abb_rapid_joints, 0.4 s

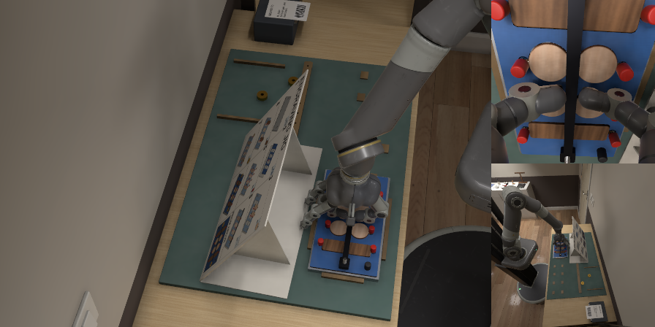R joints -37 21 10 130 -24 38 33, 344 270 43, 2 -8 -100, 96 28 0, 11, tips 0 -19 158, 30 97 175, 0 15 161, -30 96 176. Torso joints 729. Base. Camera 36 1221 1487, 32 -53 -78, -88 -47 -4
MoveAbsJ [-37.0,21.2,10.3,129.6,-24.1,38.1,32.9], vmax, fine, tool0;
g_MoveTo 11.1;
Set_thumb [0.0,-19.0,158.2];
Set_index [30.3,96.6,175.2];
Set_middle [0.0,15.4,160.8];
Set_ring [-30.3,96.4,175.5];
Set_torso [728.9];
Set_base [0.0,0.0,0.0];

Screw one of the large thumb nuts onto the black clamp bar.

g_MoveTo 18.1;
Set_thumb [0.0,-21.4,158.2];
Set_index [30.3,122.0,159.0];
Set_middle [0.0,19.7,160.8];
Set_ring [-30.3,122.7,158.3];
